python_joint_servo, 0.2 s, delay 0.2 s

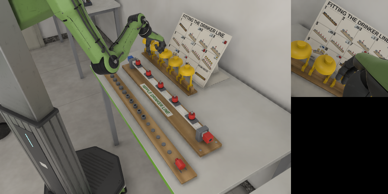R joints 3 19 105 -78 41, 493 -298 184, 2 8 -100, 81 -58 -3, 43, tips 14 18 124, 24 76 125, 6 76 125, -10 40 66. Torso joints 896. Base. Camera -487 -833 786, 66 41 -63, 49 -87 -7
arm.servo_j([0.057, 0.329, 1.840, -1.366, 0.717])
arm.gripper.move(0.043)
arm.move_thumb(0.014, 0.018, 0.124)
arm.move_index(0.024, 0.076, 0.125)
arm.move_middle(0.006, 0.076, 0.125)
arm.move_ring(-0.010, 0.040, 0.066)
torso.move(0.896)
base.move(0.000, 0.000, 0.000)

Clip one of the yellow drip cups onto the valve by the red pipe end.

arm.servo_j([0.097, 0.472, 1.725, -1.407, 0.936])
